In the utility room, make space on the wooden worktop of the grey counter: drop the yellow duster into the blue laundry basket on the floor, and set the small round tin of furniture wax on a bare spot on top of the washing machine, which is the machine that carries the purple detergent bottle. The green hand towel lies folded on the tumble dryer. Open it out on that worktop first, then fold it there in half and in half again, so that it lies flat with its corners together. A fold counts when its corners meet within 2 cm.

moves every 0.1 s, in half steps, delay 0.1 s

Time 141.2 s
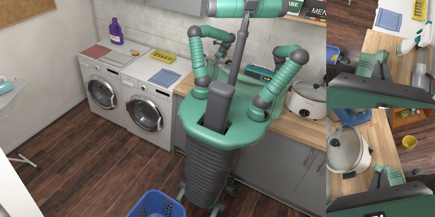C541 R718755606535592480445503417006e687665549 L605755681471593522556498583007e557671638

R461424445502500513500e481494425 L463420446494500499500e455486447
R462422444501500510500e510508419 L462420444494500499500e449496457
R462416439500500507500 L462418439
R459414433500500504500 L459416433497498498500
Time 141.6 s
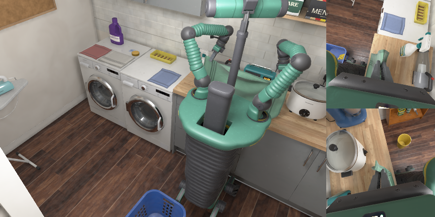C541 R710739595528594482445501416006e681662532 L597739670473594519556499583007e546668625

R456418430501500503500 L456420430
R450438425501502503500 L451440427497500501500
R448464421e504528437 L447466422497500501500
R453504428e501526444 L452502430
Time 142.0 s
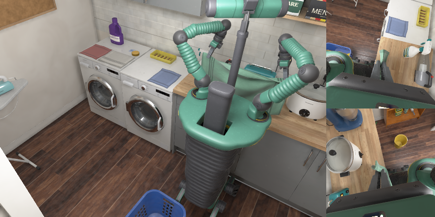C541 R700725580527595485445502416006e685668515 L588725655475595518556499583007e533671619

R461538441e503526453 L460538443
R477570465e520526472 L475572464
R492592486e535526493 L491594485
R498604499 L499604497
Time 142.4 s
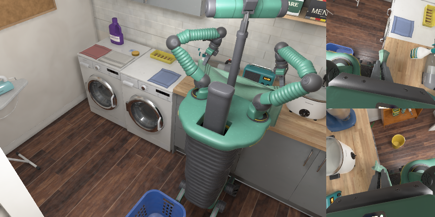C541 R694736570527595484445501417006e687674505 L580736645475595518555499583007e523677616

R500602500 L502600501e500502507
R498566499 L499564497498500499500
L498522496
hold
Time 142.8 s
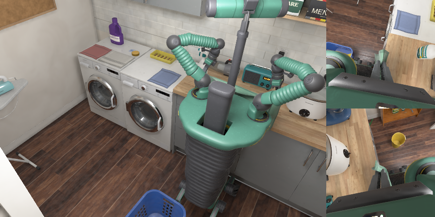C541 R694753570526595483445500417006e691676506 L581753645474595517555500583007e523678617

hold
hold
hold
R501498498
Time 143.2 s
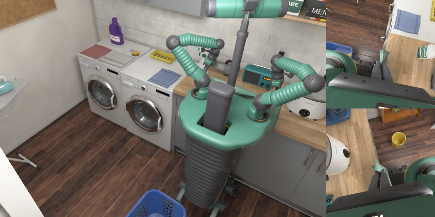C541 R694753570526595483445500417006e691676506 L581753645474595517555500583007e523678618

R501498498 L503498499
hold
hold
hold
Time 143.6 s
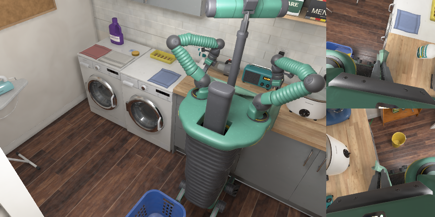C541 R694753570526595483445500417006e691676506 L581753645475595517555500583007e523678618

hold
hold
hold
hold
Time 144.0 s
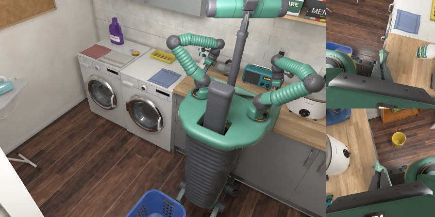C541 R694753570526595483445500417006e691676506 L581753645475595517555500583007e523678618

hold
hold
hold
hold
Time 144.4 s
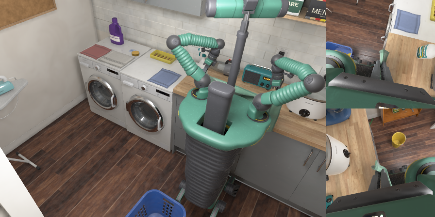C541 R694753570526595483445500417006e691676506 L581753645475595517555500583007e523678618

hold
hold
hold
hold
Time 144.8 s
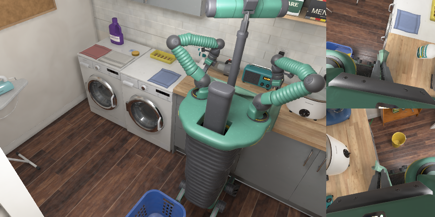C541 R694753570526595483445500417006e691676506 L581753645474595517555500583007e523678618

hold
hold
hold
hold
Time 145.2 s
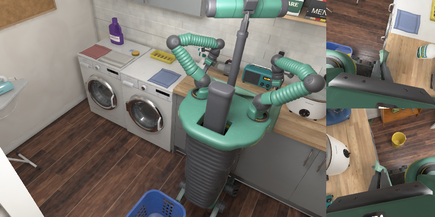C541 R694753570526595483445500417006e691676506 L581753645474595517555500583007e523678618

hold
hold
hold
hold
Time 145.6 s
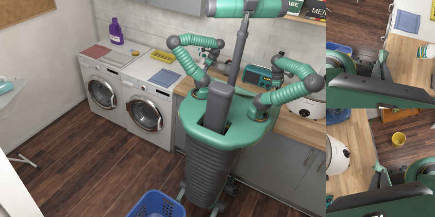C541 R694753570526595483445500417006e691676506 L581753645474595517555500583007e523678618

hold
hold
hold
hold
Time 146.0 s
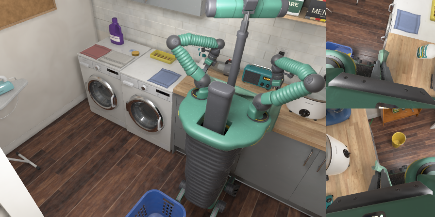C541 R694753570526595483445500417006e691676506 L581753645474595517555500583007e523678618

hold
hold
hold
hold
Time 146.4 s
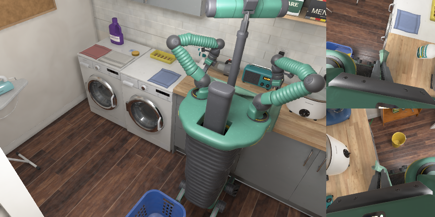C541 R694753570526595483445500417006e691676506 L581753645474595517555500583007e523678618

hold
hold
hold
hold
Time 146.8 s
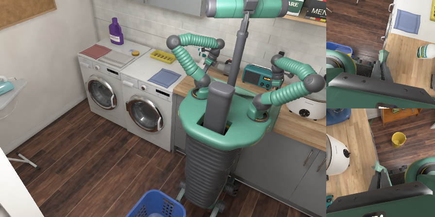C541 R694753570526595483445500417006e691676506 L581753645474595517555500583007e523678618

hold
hold
hold
hold
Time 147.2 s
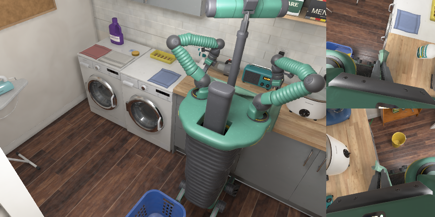C541 R694753570526595483445500417006e691676506 L581753645474595517555500583007e523678618

hold
hold
hold
hold
R527508533498500499500 L524508534501500503500
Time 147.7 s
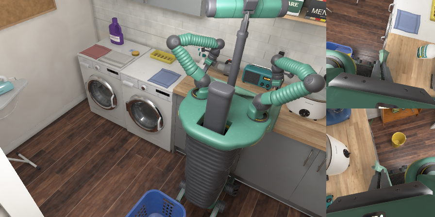C541 R694753570526595483445500417006e691676506 L581753645474595517555500583007e523678618

R551520567497500498500 L549520568502500504500
R562530586496500495500 L561528587504500505500
R561536587495498492500 L561534587506500506500
R553540578495498490500 L552540579507500507500
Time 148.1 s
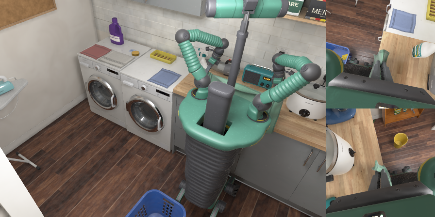C541 R704758584528594480444499417006e691669520 L591758658471594518555501584007e537671623

R548542570495500485500e495486615 L543542571509502508500
R545544568495500485500e534516608 L541546570509502508500
R546550571495498485500e558542604 L543552571509502508500
R546558571493498484500e560556601 L545556572509500508500
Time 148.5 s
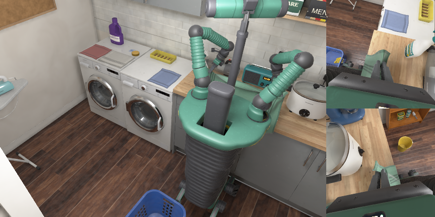C541 R714768599536590475444499417006e692667545 L600768674465591522555501583007e558668633

R543560567493498484500e551564595 L542558569509500505500
R539558562495500485500e540564588 L537556563508502503500
R536556555498500485500e529564582 L534556559507502500500
R536556553498500485500e522566575 L532556555507500497500
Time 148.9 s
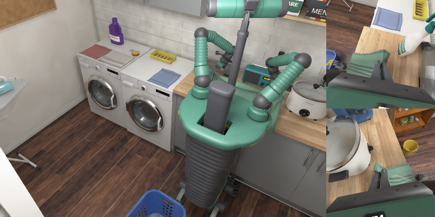C541 R723781613544585470444500417006e703680565 L609781689461588526555500583007e570679650

R536558553498498485500e516568573 L532558555507500497500
R536558553498498485500e508568571 L532558555507502497500
R536556553498500485500e503570568 L532558555505502496500
R535554550498500485500e497570562 L531554552505500496500
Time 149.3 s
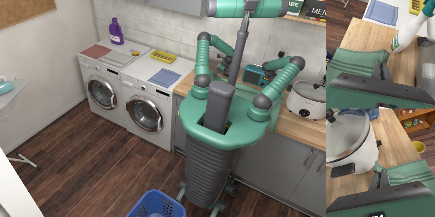C541 R731794625552579468444504417006e707694581 L617794700463588529555496583007e577691660

R534550547498498485500e492570559 L529550551507500497500
R533546546500498488500e492564547 L529546548505500496500
R530542542504498490500 L528542546504502493500
R529538541506500494500 L525538544505502491500
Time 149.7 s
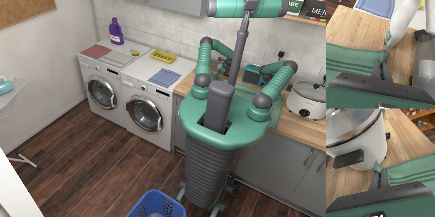C541 R737805636558574467445507417006e705708593 L623805711465589530555493583007e584703665

R528536538508500495500 L524534541505500491500
R528532538506498494500 L524532541504500493500
R526530537506498494500 L523532538504502493500e517546511
R519522523 L515522526e512534507
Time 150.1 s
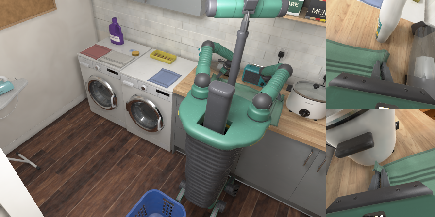C541 R743813645561574470445512417006e703718599 L629813720470590532554488583007e588711668

R509508508 L505506510504500498500e502516504
L499496502e501508503
Le500504500
hold
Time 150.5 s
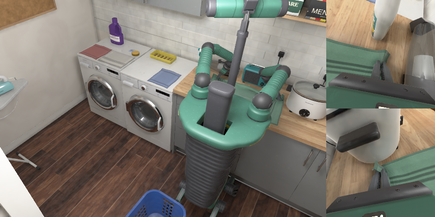C541 R744815647561574471445513417006e702722601 L630815723472590534555486583007e588715669

hold
hold
hold
R504500500501500498507 L500496500500500500506
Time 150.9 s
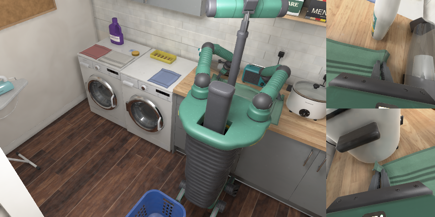C541 R745815647561574471445513417006e702722600 L631815723472590534555486583007e589715669

R506500506501500498520 L502496504500500500519
R508498510 L504496505
R505496510500500500516 L505496503500500500515
R505494508 L506494501
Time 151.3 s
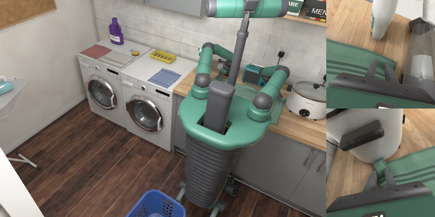C541 R746815649562573472445514417032e702723601 L631815724472590534555486583032e589715669

R502492508 L504492500
R489480510 L508480495
R474466512 L510466487
R466456514 L511458483
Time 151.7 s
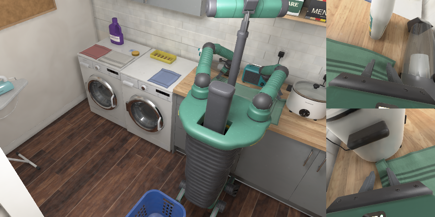C541 R745812652562573472445514417040e700724602 L633812724472590534555486583040e590715669

R464456513e489490507 L512456481
R465458511e487488506 L512458481
R470460510e486488508 L511462483
R480474506 L506476490
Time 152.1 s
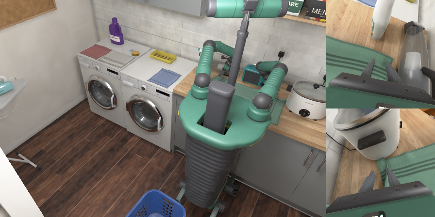C541 R738804655562574472446514417040e698719603 L635804721472590534555486582040e590710667

R492490502
hold
hold
L499496497
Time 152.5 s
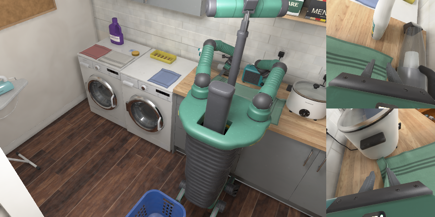C541 R736802656562573472445514417040e696718604 L636802720472590534555486583040e590708666

R500496496
L499494494
hold
hold
hold
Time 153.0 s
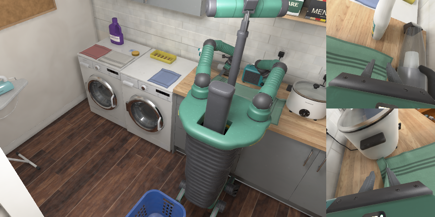C541 R736802656562573472445514417040e697718604 L636802720472590534555486583040e590708666

R500502488515496498460 L485492479497500501500
R500506477531494496500 L473488460493500503500e475484499
R499506467538494495500 L467484451492500502500
R498506468538494495500 L468484449492500502500
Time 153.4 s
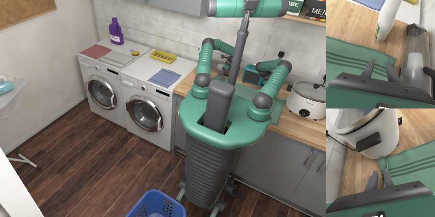C541 R736803653564575484448527419012e700712599 L632801715471591531555489583040e588705666

R500506469536492494500 L467486454492500502500
R499508471536492494500e524466454 L468488457491500504500
R498508473535492496500 L469488455489500503500
R500508474535494496500 L467488454490500501500e473484495
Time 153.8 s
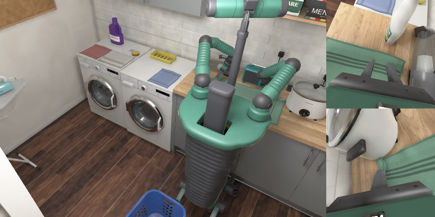C541 R736805647568573509455551427000e706701588 L626799705470592526556495583040e581699664

R500510477533494497500 L466490453493498500500e468484494
R502514482525496497500 L467492451491500499500e468484492
R506520487515498498500 L467494451490500496500e462480488
R508524491 L467498451493500493500e456478487
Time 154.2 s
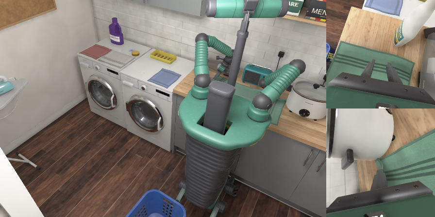C541 R736808643569568526459566437000e710700582 L619797695471593520556499583040e574695662

R509526496 L464500452492498490500
R511524502 L464500452492498490527
R513520506 L466500453492500490500
R516514512 L467502454492500490500
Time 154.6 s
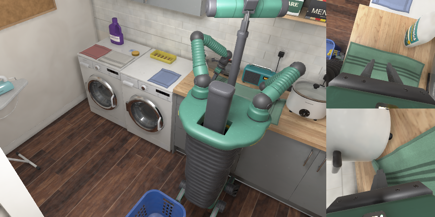C541 R739814643569567527459567438000e712704583 L611797686477596516555500583049e565689658

R516508519 L469502455493500489500e452490482
R517502525 L469502455493500489500e451492481
R518500528 L471502456492500490500
R520498529 L471502456492500490500
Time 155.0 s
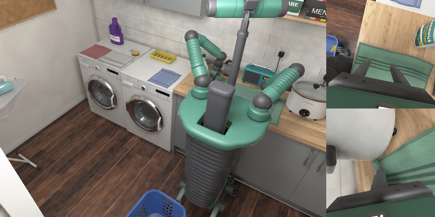C541 R743816648569567527459567438000e712708584 L605798676485598511555499583067e555686654

R522496530 L471502456492500490500
R522496530 L471502456492500490500
R519498530 L471504456492500490500e452500475
R522498530 L472504457493500489500e450504474
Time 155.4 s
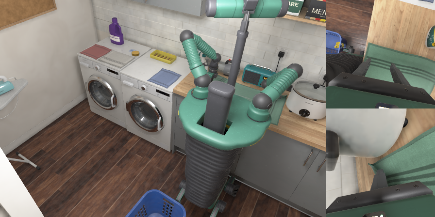C541 R747816655569567527459567438000e712710587 L599799667492600506555500583067e546683648

R520496532 L472502457493500489500
R516490527 L473500460492500490500
R500470507e501490494 L482500472494500494500
R486446489
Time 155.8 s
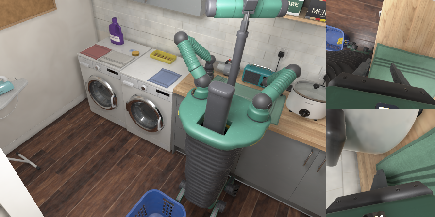C541 R751815661569567527459567438000e711713589 L593800659500600501555500583067e536683641

R478432479
R478434479
R485458486
R495484492
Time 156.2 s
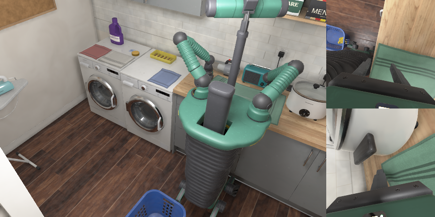C541 R747802658569567527459567438000e710702585 L593800659500600500556500583067e535683640

hold
hold
hold
R499496497
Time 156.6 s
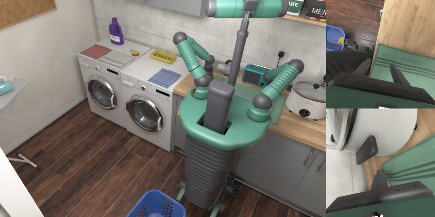C541 R747802657569567527459567438000e709701584 L593800659500600500556500583067e535683641

L499498497
R498494496 L498498499
hold
hold
